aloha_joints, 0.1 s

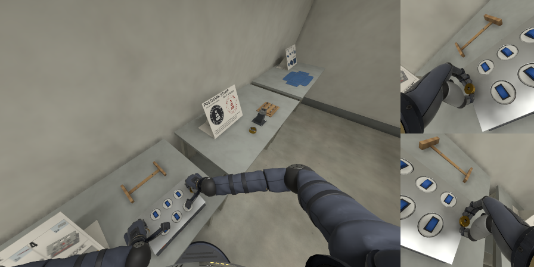R joints 52 22 -104 94 14 -46 64, 424 27 66, 1 -1 -100, 75 66 0, 26, tips 15 26 125, 24 68 126, 6 67 125, -10 40 66, -21 39 60. L joints 7 51 -82 124 -18 -95 125, 242 235 67, 1 -1 -100, -76 -65 0, 26, tips 14 -25 124, 24 -66 125, 6 -66 125, -10 -40 66, -22 -39 59. Torso joints 936. Base. Camera 131 -4 799, 70 -3 -71, -4 -100 0
[0.118, 0.886, -1.423, 2.159, -0.306, -1.652, 2.177, 0.27, 0.014, -0.025, 0.124, 0.024, -0.066, 0.125, 0.006, -0.066, 0.125, -0.010, -0.040, 0.066, -0.022, -0.039, 0.059, 0.907, 0.386, -1.818, 1.644, 0.242, -0.801, 1.109, 0.27, 0.015, 0.026, 0.125, 0.024, 0.068, 0.126, 0.006, 0.067, 0.125, -0.010, 0.040, 0.066, -0.021, 0.039, 0.060, 0.936, 0.000, 0.000, 0.000]

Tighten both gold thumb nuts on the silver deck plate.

[0.100, 0.831, -1.368, 2.139, -0.247, -1.753, 2.245, 0.08, 0.017, -0.047, 0.117, 0.022, -0.057, 0.122, 0.006, -0.057, 0.122, -0.010, -0.040, 0.063, -0.021, -0.039, 0.057, 0.968, 0.394, -1.874, 1.627, 0.342, -0.663, 0.971, 0.12, 0.016, 0.039, 0.121, 0.023, 0.061, 0.124, 0.006, 0.060, 0.123, -0.010, 0.040, 0.064, -0.021, 0.039, 0.058, 0.936, 0.000, 0.000, 0.000]
